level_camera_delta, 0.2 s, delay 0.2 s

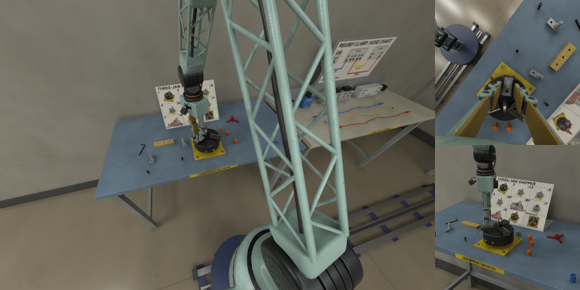R -110 592 615, 0 100 0, -72 0 70, 38. Camera 745, 0 74 67, 100 0 0

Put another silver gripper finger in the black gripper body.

R479446495501485500506
